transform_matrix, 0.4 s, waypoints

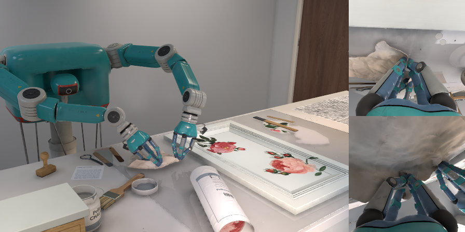R 624 134 31, 53 46 -71, 36 64 68, 0, tips 0 -5 124, 6 0 127, 0 9 126, -8 0 128. L 619 237 28, 7 -34 -94, 69 70 -20, 1, tips 0 6 126, 8 0 128, 0 -9 126, -7 0 126. Camera 1605 -476 566, -78 54 -30, 57 82 1
right matrix: -0.770 0.356 0.530 0.624 0.613 0.643 0.459 0.134 -0.178 0.678 -0.713 0.031; gripper: 0.000; thumb: 0.000 -0.005 0.124; index: 0.006 0.000 0.127; middle: 0.000 0.009 0.126; ring: -0.008 0.000 0.128
left matrix: -0.723 0.687 0.072 0.619 0.630 0.699 -0.338 0.237 -0.283 -0.199 -0.938 0.028; gripper: 0.001; thumb: 0.000 0.006 0.126; index: 0.008 0.000 0.128; middle: 0.000 -0.009 0.126; ring: -0.007 0.000 0.126

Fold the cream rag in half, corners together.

right matrix: -0.814 0.193 0.548 0.624 0.473 0.768 0.432 0.135 -0.338 0.611 -0.716 0.033; thumb: 0.000 0.004 0.119; index: -0.011 0.000 0.118; middle: 0.000 -0.007 0.116; ring: 0.010 0.000 0.118
left gripper: 0.000; thumb: 0.000 -0.005 0.120; index: -0.010 0.000 0.120; middle: 0.000 0.006 0.118; ring: 0.007 0.000 0.118
